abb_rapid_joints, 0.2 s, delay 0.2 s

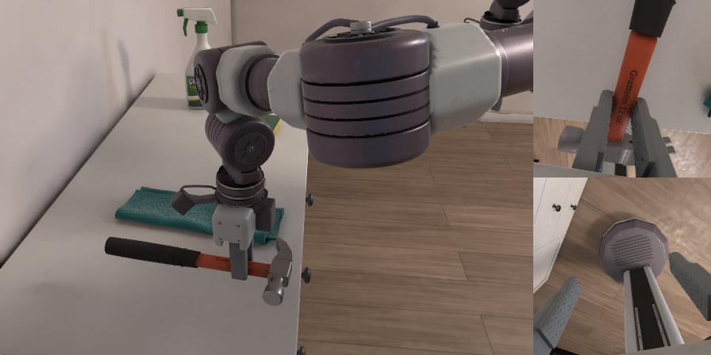R joints 114 1 -98 132 -68 13 -138, 308 14 1011, 0 0 -100, 0 -100 0, 104. L joints 96 85 -110 101 -76 -2 -36, 351 529 883, 0 0 -100, 61 -79 1, 21. Torso joints 746. Camera -102 860 1394, 65 -54 -53, -64 -77 1
T_ROB_R: MoveAbsJ [113.9,1.1,-97.8,132.5,-68.4,12.6,-137.8], vmax, fine, tool0;
T_ROB_R: g_MoveTo 104.0;
T_ROB_L: MoveAbsJ [96.1,84.8,-110.1,100.8,-75.7,-2.2,-36.4], vmax, fine, tool0;
T_ROB_L: g_MoveTo 21.4;
Set_torso [746.1];

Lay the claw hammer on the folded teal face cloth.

T_ROB_R: MoveAbsJ [114.9,1.4,-97.2,132.5,-68.2,13.8,-137.7], vmax, fine, tool0;
T_ROB_L: MoveAbsJ [103.3,71.6,-116.0,96.6,-75.8,2.2,-29.2], vmax, fine, tool0;
T_ROB_L: g_MoveTo 0.0;
Set_torso [738.9];
